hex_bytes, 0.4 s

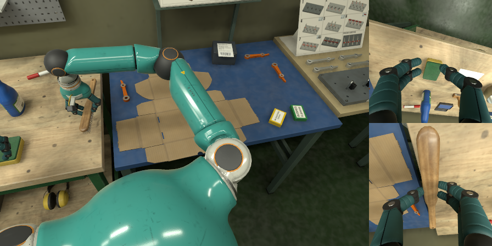R -333 627 559, -2 99 17, -99 0 -12, 24, tips 0 -20 145, 12 21 146, -12 21 146. L -527 584 338, -8 98 16, -91 0 -42, 36, tips 0 27 145, 12 -26 147, -12 -26 146. Base. Camera 1608, 2 78 63, 100 -3 0

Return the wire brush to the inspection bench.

800800800800800800ED3800800800800800800800800800800800800800800800B7B800800800800800800800800800837A2F968
